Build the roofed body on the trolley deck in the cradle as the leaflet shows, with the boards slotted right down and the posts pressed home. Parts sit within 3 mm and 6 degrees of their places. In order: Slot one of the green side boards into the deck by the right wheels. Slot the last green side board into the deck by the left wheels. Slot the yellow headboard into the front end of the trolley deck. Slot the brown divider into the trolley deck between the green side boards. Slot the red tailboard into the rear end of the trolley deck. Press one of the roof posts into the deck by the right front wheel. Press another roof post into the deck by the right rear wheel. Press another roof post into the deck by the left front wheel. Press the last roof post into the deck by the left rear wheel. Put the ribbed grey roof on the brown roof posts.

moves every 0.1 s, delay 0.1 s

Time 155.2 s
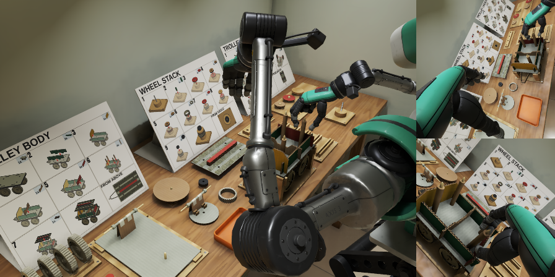C533 R573658507482598495406484530031t515524624i524570626m506569625r490539563l479539559e683641525 L521599429500600500515500401096t515512623i521394624m504394625r487393622l472396602e524608344

R498463500r500500502e486486508
R493463500500501499500r500501501
R476473503500505497500r500501501
R459486506499508495500
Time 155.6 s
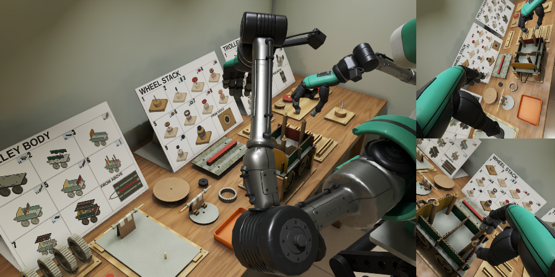C533 R572644507482598496406485531030t515524624i524569626m506569625r490539566l479539560e677635528 L521599429500600500515500401096t515512623i521394624m504394625r487393622l472396602e524608344

R450495507500509493500
R447498507500510493500
R447499507500510494500
R448500507501510494500
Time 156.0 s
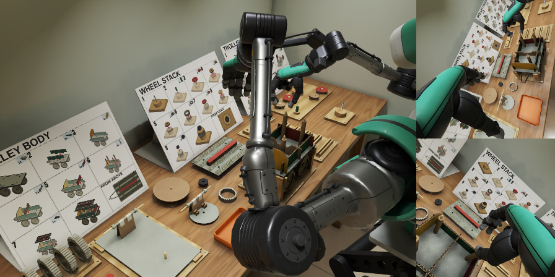C533 R549640510493600496410495544030t515524624i524569626m506569625r490540566l479539560e644629526 L521599429500600500515500401096t515512623i521394624m504394625r487393622l472396602e524608344

R449503509501509494500
R451508510500509495500
R455518511500508496500
R461529512501506497500
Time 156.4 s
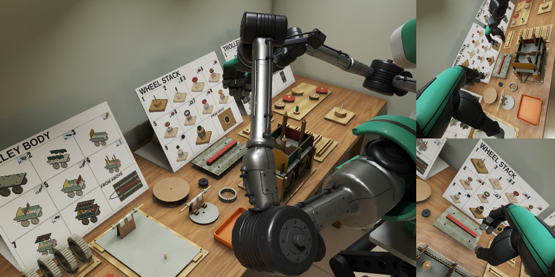C533 R528642514502600496417504556030t515524624i524569626m506569625r490540566l479539560e624623517 L521599429500600500515500401096t515512623i521394624m504394625r487393622l472396602e524608344

R471539513501504499500e482504484
R480546513
R485550512
R487551510e494513491
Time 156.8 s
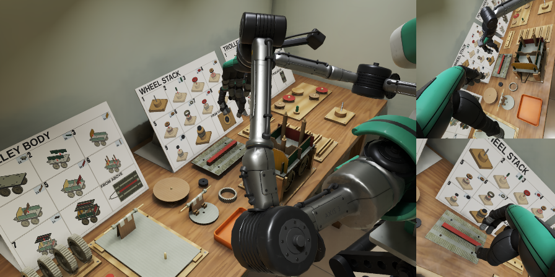C533 R517657518505600496420507560030t515524624i524569626m506569625r490540566l479539560e618625511 L521599429500600500515500401096t515512623i521394624m504394625r487393622l472396602e524607344

R488548508e494504493
R490543507e494499494
R494536505e495500495
R498527504e497501497
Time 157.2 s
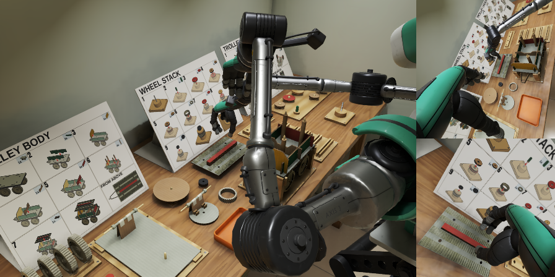C533 R511677521505600496420506560030t515524624i524569626m506569625r490540566l479539560e614627507 L521599429500600500515500401096t515512623i521394624m504394625r487393622l472396602e524607344

R500515502e499501499
R501505501
hold
hold
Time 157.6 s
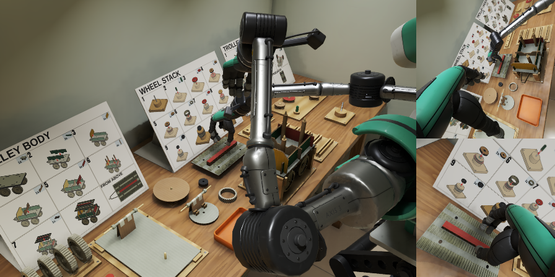C533 R511684522504600496420506560030t515524624i524569626m506569625r490540566l479539560e614627506 L521599429500600500515500401096t515512623i521394624m504394625r487393622l472396602e524607344

hold
hold
R500509500
R500517500
R500519500
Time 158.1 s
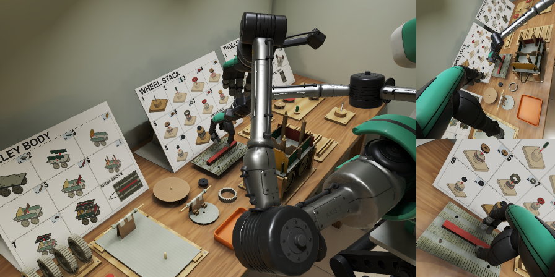C533 R511688522504600496420506560030t515524624i524569626m506569625r490540566l479539560e614629505 L521599429500600500515500401096t515512623i521394624m504394625r487393622l472396602e524607344

R500517501501500500500
R500514500
R500509499
hold
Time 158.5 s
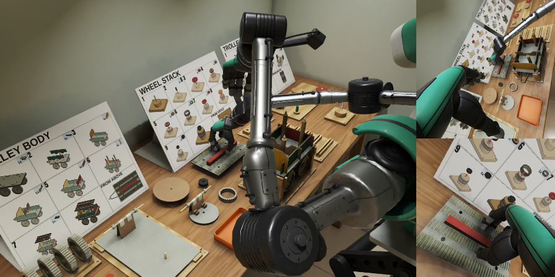C533 R511694522504600497420505560030t515524624i524569626m506569625r490540566l479539560e613631504 L521599429500600500515500401096t515512623i521394624m504394625r487393622l472396602e524607344

R500501500
hold
hold
Rt500502500i500496500m500497500
Rt500504500i500494500m500495500
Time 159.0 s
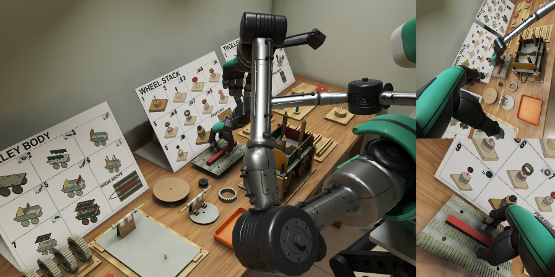C533 R511695522504600497420505560030t515524624i524569626m506569625r490540566l479539560e613632503 L521599429500600500515500401096t515512623i521394624m504394625r487393622l472396602e524607344

Ri500494500
Rt500504500i500494500m500495500
Rt500504500i500494500m500495500
Ri500494500m500495500
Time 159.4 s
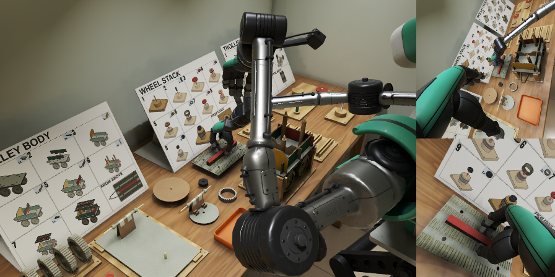C533 R511695522504600497420505560017t515529624i524561626m506562625r490540566l479539560e613632503 L521599429500600500515500401096t515512623i521394624m504394625r487393622l472396602e524607344

Rt500504500i499494500m500495500
Rt500504500i499493499m500495500
R500498500t500499500i499499499m500495500
R501490500m500497500
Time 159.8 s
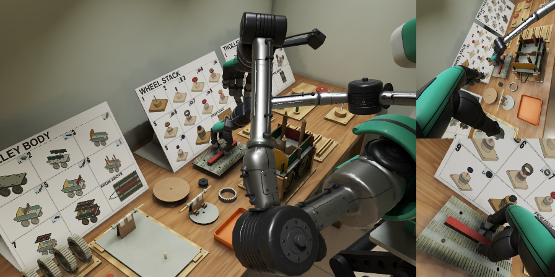C533 R511694522504600497420505560012t515531625i524556626m506558626r490540566l479539560e613632503 L521599429500600500515500401096t515512623i521394624m504394625r487393622l472396602e524607344

R501480500t501506499i499496499m500499499l500500499
R500470500t501513497i499493499m500498498r500500497l500500498
R500462500t501515496i499492498m500497497l501500497
R500456500m500495497r500500497e502475509
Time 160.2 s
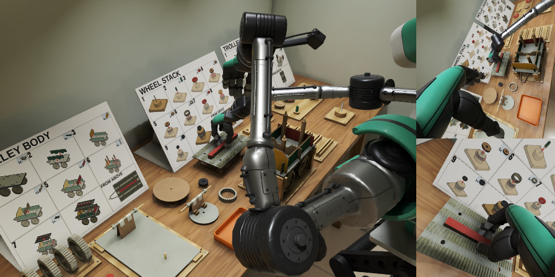C533 R511682522504600497420505560010t514532624i524556626m506557625r490540564l479539558e614627507 L521599429500600500515500401096t515512623i521394624m504394625r487393622l472396602e524607344

R502452499i499492497m500494498r500500497l501501497e502469510
R506451497t502512497e506472511
R511453495500500500500i498492497r500500497l500500498e510477512
R516455492501500501500m499494497r500500497l500500498
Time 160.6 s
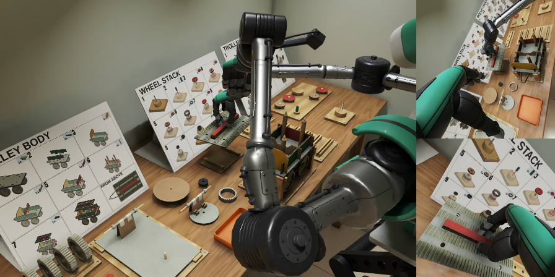C533 R513662521504600498420504560010t514532624i524555626m507557626r491540561l479540555e617615512 L521599429500600500515500401096t515512623i521394624m504394625r487393622l472396602e524607344

R522457490501500501500
R527461487501500501500t503513496r500501497l500501498
R530465485501500501500
R535473482
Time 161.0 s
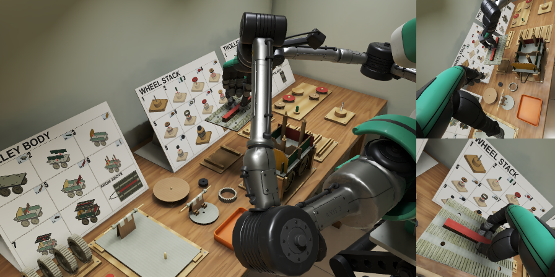C533 R522646517501600500420501560009t515532624i524555626m506557625r491541558l479540553e624610518 L521599429500600500515500401096t515512623i521394624m504394625r487393622l472396602e524607344

R539482479500500500500m500495498r499501499l500501499
R542491477
R543498476
R543501476r500501499l500501499
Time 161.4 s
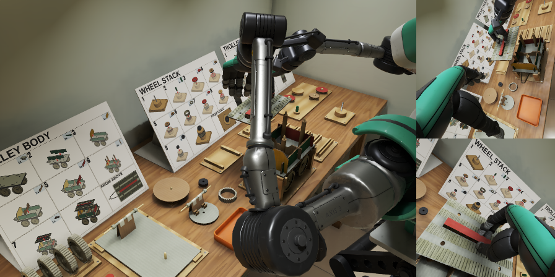C533 R540640508500600501420500560009t515532624i524555626m507557625r490542557l478541552e636608525 L521599429500600500515500401096t515512623i521394624m504394625r487393622l472396602e524607344

R540503476
R530506482
R519509489
R509510494
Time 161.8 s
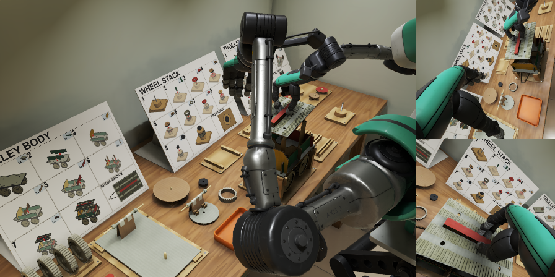C533 R555641499500600501420500560009t515532624i524555626m507557625r490542556l478542551e645610529 L521599429500600500515500401096t515512623i521394624m504394625r487393622l472396602e524607344

R502508498
R500504500
hold
hold
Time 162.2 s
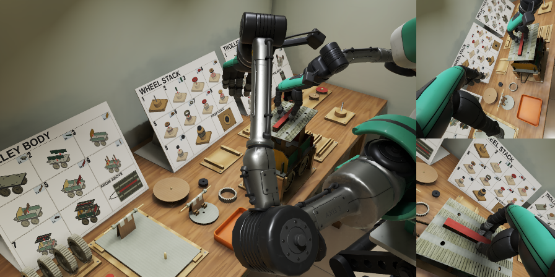C533 R556644498501600500420501560009t515532624i524555626m507557625r490542556l478542551e647612529 L521599429500600500515500401096t515512623i521394624m504394625r487393622l472396602e524607344

R500500500i499491497r500501500l501499501
Ri499494498
hold
Rl501499501
Ri498493498
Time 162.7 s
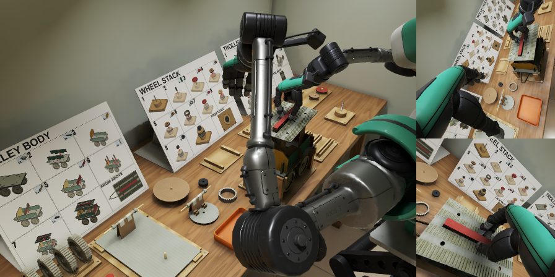C533 R556644498501600500420501560010t515532624i524556626m507557625r490543556l479541552e647612529 L521599429500600500515500401096t515512623i521394624m504394625r487393622l472396602e524607344

Rt502512497
hold
hold
hold
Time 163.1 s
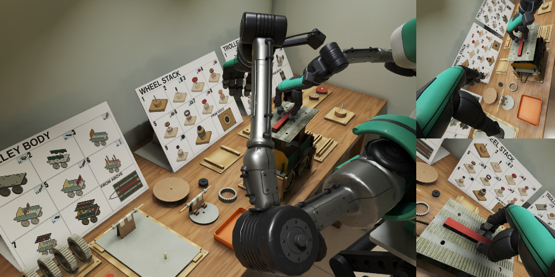C533 R556644498501600500420501560010t515532624i524556626m507557625r490543556l479541552e647612529 L521599429500600500515500401096t515512623i521394624m504394625r487393622l472396602e524607344

R500500500499502503500e503498501
R499500500498504506500
R499501500
R500503500
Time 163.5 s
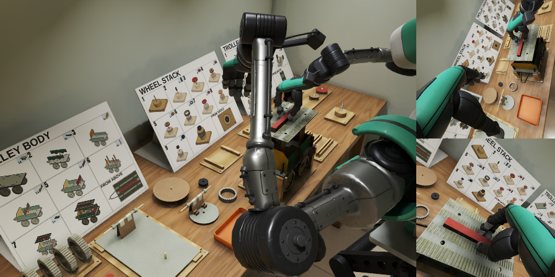C533 R556644498496600498422498563010t515532625i524556626m507557625r490543556l479541552e648612530 L521599429500600500515500401096t515512623i521394624m504394625r487393622l472396602e524608344

R500505500
R500505500
R500505500
R500505500
